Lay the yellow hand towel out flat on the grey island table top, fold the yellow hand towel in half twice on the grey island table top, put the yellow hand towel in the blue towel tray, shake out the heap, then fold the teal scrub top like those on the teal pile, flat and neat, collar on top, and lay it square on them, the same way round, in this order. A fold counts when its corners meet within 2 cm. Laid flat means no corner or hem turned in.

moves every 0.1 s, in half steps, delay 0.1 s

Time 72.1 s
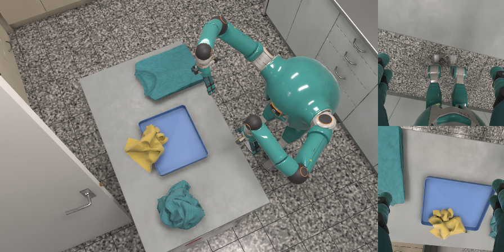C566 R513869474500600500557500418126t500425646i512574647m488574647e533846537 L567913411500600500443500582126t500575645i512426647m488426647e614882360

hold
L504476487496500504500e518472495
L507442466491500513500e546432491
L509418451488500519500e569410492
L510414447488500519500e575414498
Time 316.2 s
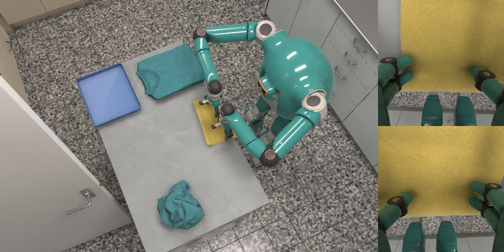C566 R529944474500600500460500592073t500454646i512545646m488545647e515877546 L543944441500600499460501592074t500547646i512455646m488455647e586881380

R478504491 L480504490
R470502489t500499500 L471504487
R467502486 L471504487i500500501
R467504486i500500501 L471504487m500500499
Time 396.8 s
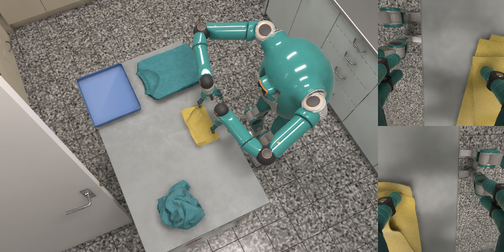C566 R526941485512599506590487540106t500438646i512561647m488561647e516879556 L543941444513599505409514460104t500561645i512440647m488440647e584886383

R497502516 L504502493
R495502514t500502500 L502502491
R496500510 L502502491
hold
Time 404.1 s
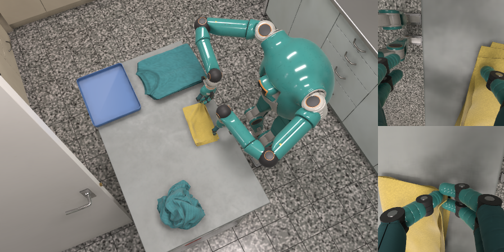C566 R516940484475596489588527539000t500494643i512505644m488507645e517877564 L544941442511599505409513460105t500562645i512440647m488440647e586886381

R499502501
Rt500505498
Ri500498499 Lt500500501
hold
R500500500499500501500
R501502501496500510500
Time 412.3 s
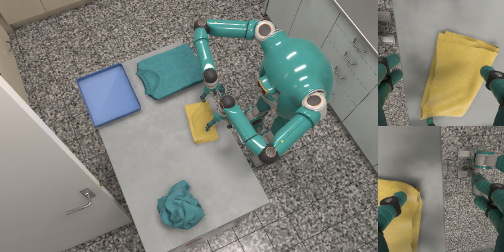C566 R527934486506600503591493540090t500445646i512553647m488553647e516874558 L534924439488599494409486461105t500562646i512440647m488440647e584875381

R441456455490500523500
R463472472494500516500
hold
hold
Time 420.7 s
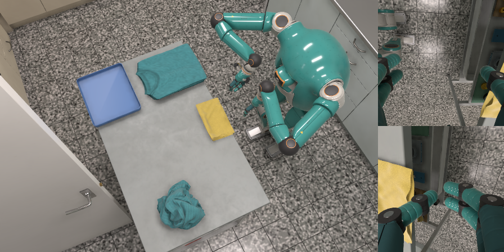C566 R563934502462591483577542549008t500487645i512512647m488512647e543879573 L590931465492600497409492459105t500562645i512440647m488440647e613881395

B485498500
hold
hold
hold
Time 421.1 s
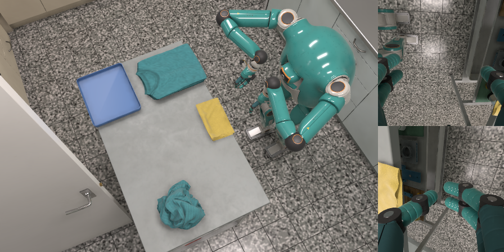C566 R566934503462591483577541549008t500487645i512512647m488512647e546879575 L592931467493600497409492459105t500562645i512440647m488440647e616881397

hold
R503498503
hold
hold
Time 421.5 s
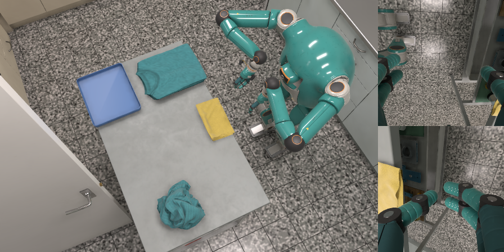C566 R566934504462591483577541549008t500487645i512512647m488512647e546879575 L593931467492600497409492460105t500562645i512440647m488440647e616881397

hold
hold
R490500493496502504500t500498500i500502500m500501500 L487504491494500513500t500495501i500505500m500504500
R480502487493504510500t500497500i500503500m500503500 L471510482489500527500t500490501i500509500m500508500
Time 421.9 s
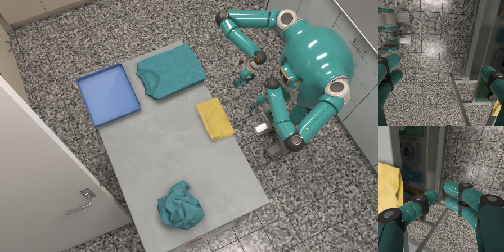C566 R565934503461590482576543548008t500487645i512512647m488512647e546879575 L591931466489599495409488460103t500561645i512440647m488441647e616881397

R475504483492504512500i500503500 L465512479486500533500t500497501i500502500m500501500
R474502481492504512500t500497500i500504500m500503500 L465512479486500533500t500493501i500504501m500505501
R474500481492504512500m500502500 L465514479486500533500t500498500i500506500m500506500
R476500481491504510500t500497500i500503500m500503500 L465514479485500532500t500492499i500511499m500510499
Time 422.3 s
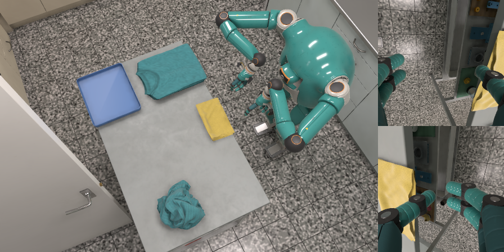C566 R559934499453585479574552543016t500483645i512516647m488516647e546881574 L583934462465593485415462462089t500553646i512447647m488447647e617882397

R475502483491504510500 L465512479485500532500t500492499i500510499m500510499
R475502483492506512500t500497500i500503500m500504500 L466512480486500533500t500492500i500512500m500511500
R477502484492506512500 L466514480486500533500t500494500i500512500m500512500
R477502484492504512500t500497500i500504500m500503500 L465512479486500533500t500494500i500512500m500512500e500510503
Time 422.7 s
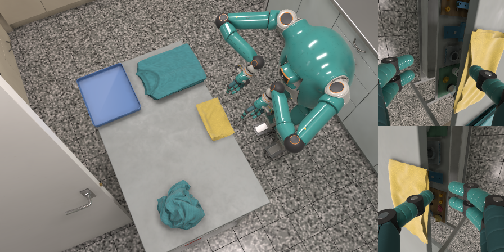C566 R555935496446581476571559537021t500480645i512518647m488519647e546883573 L576936457447581476426442467070t500545646i512459646m488458647e617884397

R475502486492504512500m500502500 L465512479486500533500t500494500i500511500m500512500e495498506
R475502483492504512500t500496500i500503500m500503500 L465512482486502533500t500491500m500507500e489490509
R475502483491504510500i500502500 L465512482486502530500t500488500i500506500m500510500e482484514
R477500484491504510500t500498500 L468510482487500529500t500488500i500505500m500505500e463446532
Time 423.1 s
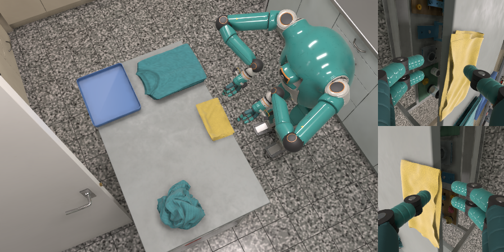C566 R548935492438573473567568531029t500476645i512522647m488522647e546885572 L567939452427561468444421476047t500535646i512471646m488471647e615883399

R485502492 L478506486493500520500t500489500i500505500m500505500e463438534
R494500497 Lt500494500i500504500m500503500
L501502499500500500500t500496499m500503500
L501500499t500492497i500507498m500508498
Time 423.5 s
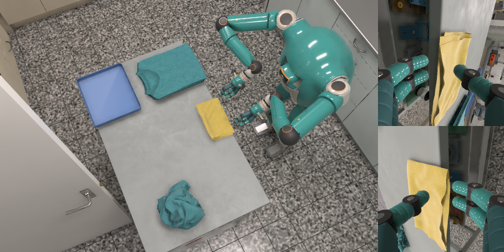C566 R546935490436571472565570528030t500476645i512523647m488523647e546886571 L564939450422553466452415479032t500525646i512476646m488477647e610875403

Lt500499500i500501500m500501500
L499502499
L484514491499500499500m500497501e497492506
L465532479499498499500e492484512
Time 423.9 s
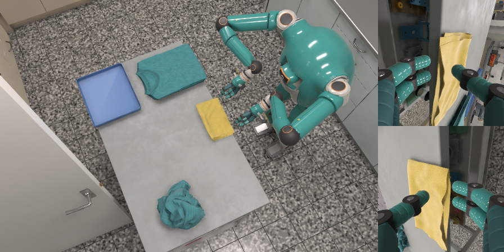C566 R546935490436571472565570528030t500476645i512523647m488523647e546886571 L564940450422553466451415479028t500523645i512478646m488479646e610875403

L456536477e491482513
L459532482e489488512
L474520490
L490514496e492496509
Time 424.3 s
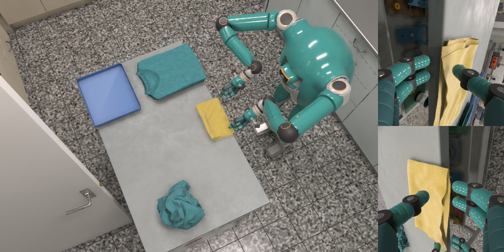C566 R546935490436571472565570528030t500476645i512523647m488523647e546886571 L555947446423553465451415479029t500524646i512478646m488478647e608873406

L499508499
L500508500e493494510
L503508500
L506504503
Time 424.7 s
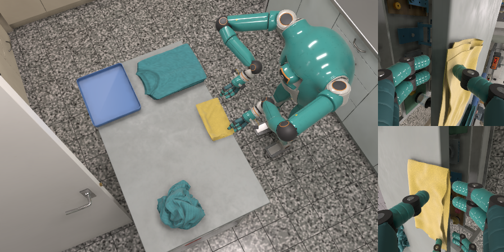C566 R546935490436571472565570528030t500476645i512523647m488523647e546886571 L555949445423553465451415479029t500524646i512478646m488478647e607872407

L510502504e497498506
L510500504
L507500504
hold
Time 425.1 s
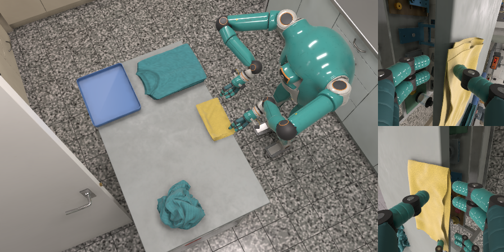C566 R546935490436571472565570528030t500476645i512523647m488523647e547886571 L557949446423553465451415479030t500525646i512478646m488478647e606871408

R500500500
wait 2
L500496500
L501490499t500496499i500502500m500502500
L501490499t500495499m500503500
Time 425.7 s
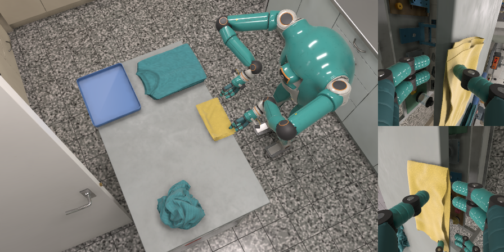C566 R546935490436571472565570528030t500476645i512523647m488523647e547886571 L557948446423553465451415479029t500524646i512478646m488478647e606871408

L500492500t500498500i500501500m500502500
Lt500498500i500501500
L499496499t500496499i500504499m500504499
L499496499t500499500i500501500m500502500
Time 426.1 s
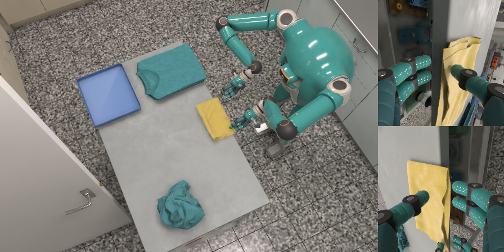C566 R546935490436571472565570528030t500476645i512523647m488523647e547886571 L557947446423553465451415479023t500520645i512480646m488480646e607870408

L497496500t500496500i500504500m500505500
Lt500497501i500503501
L500498500t500496500i500504500m500504500
Lt500499500i500501500m500502500
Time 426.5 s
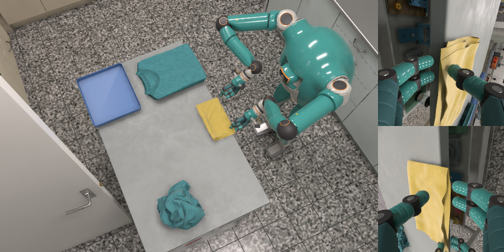C566 R546935490436571472565570528030t500476645i512523647m488523647e547886571 L557946446423553465451415479015t500516645i512483647m488485646e607869408

L500500500t500491497i500507498m500507498
Lt500499500i500501500m500501500
Lm500501501
Lt500498502i500503501m500503501
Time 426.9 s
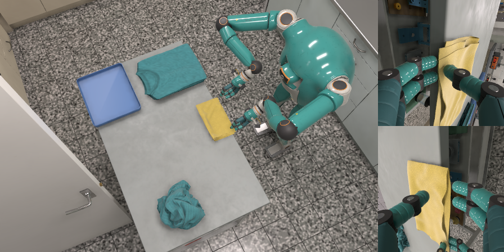C566 R546935490436571472565570528030t500476645i512523647m488523647e547886571 L557946446423553465451415479009t500513645i512486646m488488646e607869408

Lt500497501
Lt500496500i500504500m500506500
Lt500494500i500505500m500506500
Li500505500m500506500
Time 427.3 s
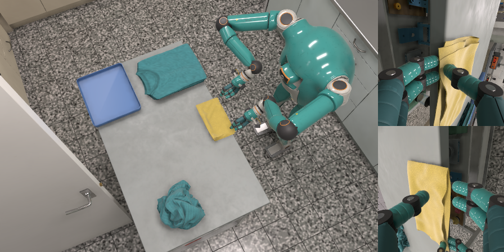C566 R546935490436571472565570528030t500476645i512523647m488523647e547886571 L557946446423553465451415479003t500511646i512490647m488492647e607869408

Lt500493499i500505500m500507499
Lt500498499i500506500m500507499
Li500506500
Li500507499m500504498
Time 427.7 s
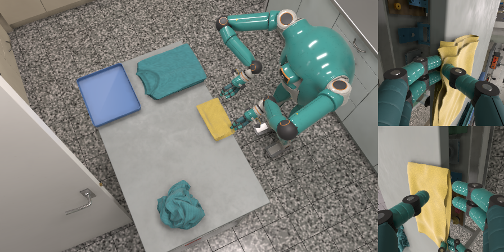C566 R546935490436571472565570528030t500476645i512523647m488523647e547886571 L557946446423553465451415479000t500510647i512494648m488495648e607869408

Lt500494498i500503498m500505497
Lt500490496i500505497m500508496
L497494497t500487495i500507496m500510496
L497486497
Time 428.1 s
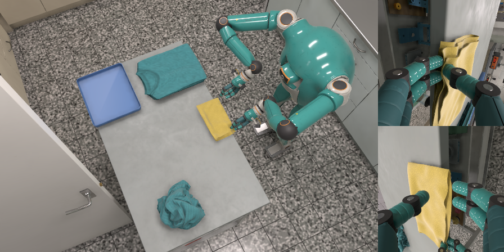C566 R546935490436571472565570528030t500476645i512523647m488523647e547886571 L557946446423553465451415479000t500509646i512495647m488495648e607869407

L497484497t500488495
L500484497
L500484497e501482499
L499484499
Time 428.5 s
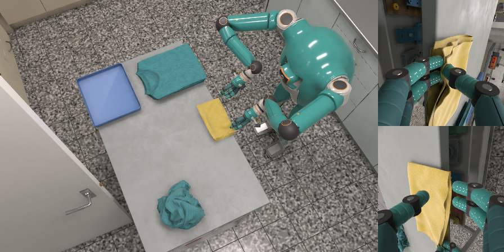C566 R546935490436571472565570528030t500476645i512523647m488523647e546886571 L557942445423553465451415479000t500508646i512495647m488495648e608866406

hold
L500496500
hold
hold
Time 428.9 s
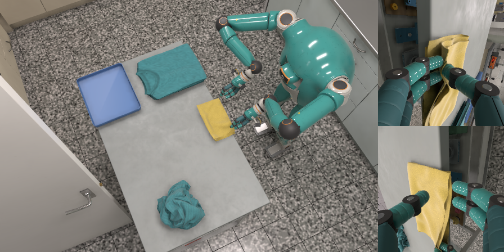C566 R546935490436571472565570528030t500476645i512523647m488523647e546886571 L556941445423553465451415479000t500508646i512495647m488495648e608865406

hold
L498500496
L497500492
L496500486
L498500487
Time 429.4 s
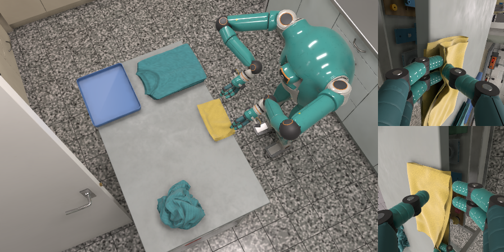C566 R546935490436571472565570528030t500476645i512523647m488523647e546886571 L556941444423553465451415479000t500508646i512495647m488495648e608865406

L498504493
L500508497
L500510500
L501510501
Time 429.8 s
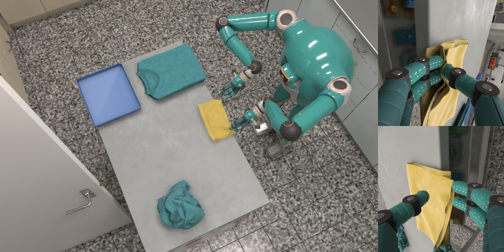C566 R546935490436571472565570528030t500476645i512523647m488523647e546886571 L556942443423553465451415479000t500508646i512495647m488495648e609865405

hold
hold
L500500500
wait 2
L503500503
L506500508
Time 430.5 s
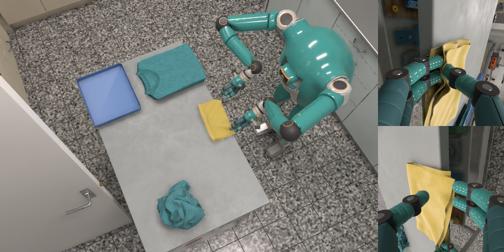C566 R546935490436571472565570528030t500476645i512523647m488523647e546886571 L556943443423553465451415479000t500508646i512495647m488495648e609866405

L506500508
hold
hold
hold
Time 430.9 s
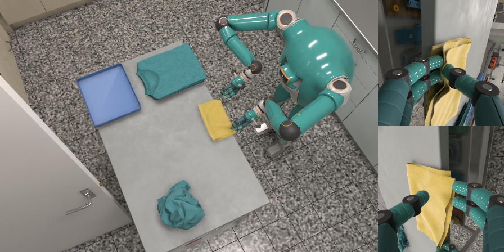C566 R546935490436571472565570528030t500476645i512523647m488523647e546886571 L557943444423553465451415479000t500508646i512495647m488495648e608866405

L501502501t500491496i500506497m500508496
Lt500495497i500502498m500503497
L501502501t500506499i500492500m500492499
L503504500t500501499i500497499m500497499
L509506502t500510500i500489500m500488500
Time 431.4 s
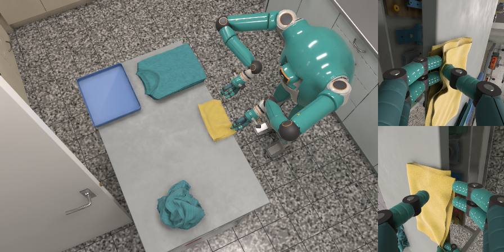C566 R546935490436571472565570528030t500476645i512523647m488523647e546886571 L557944444423553465451415479003t500511645i512491647m488491647e608867405

L514506505t500504500i500496500m500495500
L517506508t500511500i500489500m500488500e495504509
L519504509500500497500t500509500i500491500m500491500
L516488512505500488500
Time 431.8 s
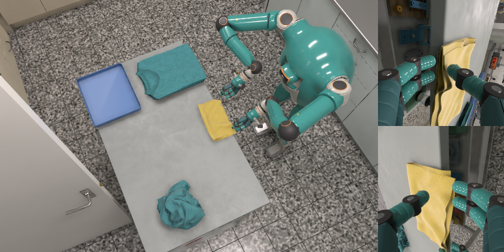C566 R546935490436571472565570528030t500476645i512523647m488523647e547886571 L561945446423554465451416479022t500521645i512481646m488481647e608868407

L513474512509500478500
L512462514513502474500
L512464514513502474500
L508478510508500483500
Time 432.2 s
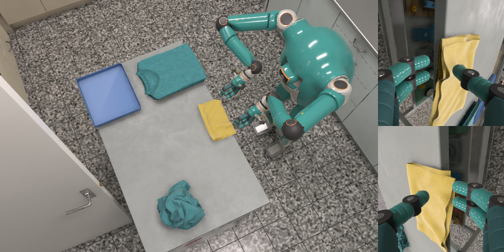C566 R546935490436571472565570528030t500476645i512523647m488523647e547886571 L564939448432567470439426473030t500524645i512477647m488477647e610861404

L502492504
hold
hold
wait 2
R475500486505500488500 L478496486506500487500e514476491
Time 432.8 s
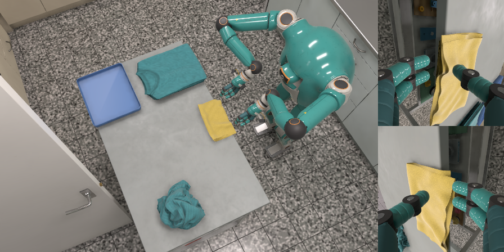C566 R546935490436571472565570528030t500476645i512523647m488523647e547886571 L564937449436571471435430472030t500524645i512477647m488477647e612857403

R453498471512500475500e492468490 L456492474511500473500
R442496463515500468500 L445488469514500467500
R444496463514500467500 L443490470515500468500
R447498463514500467500 L442490469515500468500
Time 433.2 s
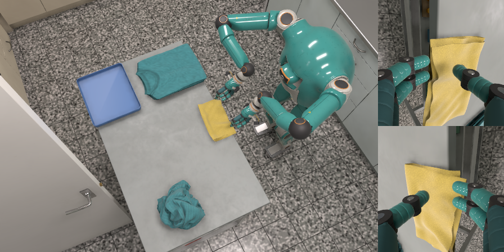C566 R537935485449584479576555534030t500476645i512523647m488523647e545880568 L556936444450584477423446467030t500524645i512477647m488477647e616850400

R449500467511500470500 L446494470514500470500
R468510479506500481500 L465506485509500481500e492502509
R490520493 L487520496
R500526500 L499524499
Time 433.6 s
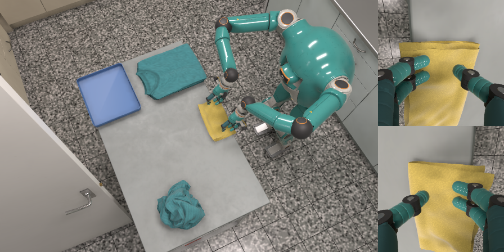C566 R529936479465593485585538537030t500476645i512523647m488523647e545879562 L547937440466593485415463462030t500524645i512477647m488477647e615850402

R499526501 L500526500
R499514499 L499516499
R500506500
L500500500
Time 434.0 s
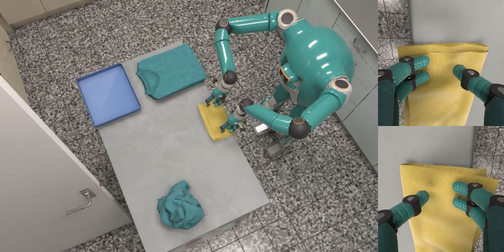C566 R529941479465592485585538537030t500476645i512523647m488523647e545881562 L546941439466593485415462463030t500524645i512477647m488477647e614852402

hold
hold
hold
R499502499 L500502500
R499504499 L500504500
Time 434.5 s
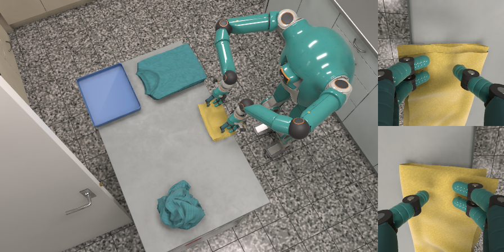C566 R529941479465592485585538537030t500476645i512523647m488523647e545882562 L546941439466593485415462463030t500524645i512477646m488477647e614852402

L499504499
R499504499 L499504499
hold
hold
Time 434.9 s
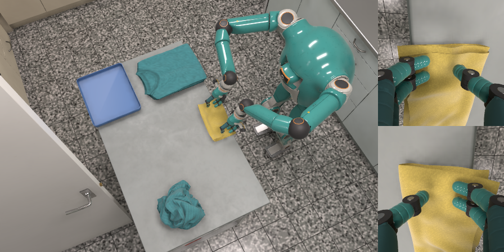C566 R529941479465592485585538537029t500476645i512522647m488522647e546882562 L546941439466593485415462463029t500524645i512478646m488478646e614853402

Li500499501m500499500
R496502499i500501500 L499502499
R487502496500496500500m500501500 L493502496i500498501
R480502493500494500500 L487502494
R475498491500494500500 L484500494
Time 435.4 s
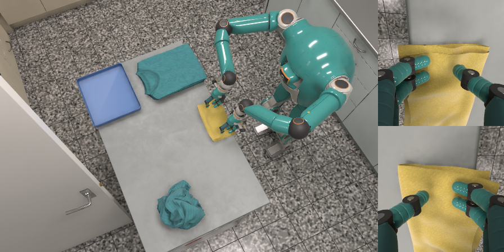C566 R527941478465592484584538538029t500476645i512522646m488522646e546882562 L546941439466593485415462463029t500524645i512478647m488477646e614853402

R478498491500496500500 L485500492
R477496493500496500500 L487500494
R477496493500494500500 L487498494i500498500
R477498493500494500500 L487498494
